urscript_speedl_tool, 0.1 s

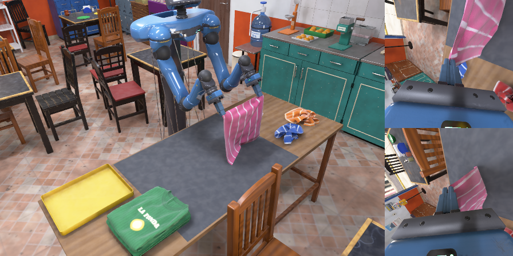R 137 833 1376, 40 79 -47, -51 62 60, 2. L 382 832 1582, 39 79 -47, -51 62 60, 2. Base. Camera 1981, -2 56 83, 100 3 0

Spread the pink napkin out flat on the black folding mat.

speedl(in_tool([0.001, -0.055, -0.063, 0.00, 0.00, 0.00]), a=5) # right
rq_move(241) # right
speedl(in_tool([0.002, -0.054, -0.064, 0.00, 0.00, 0.00]), a=5) # left
rq_move(241) # left
set_base([0.000, 0.000, 0.00])
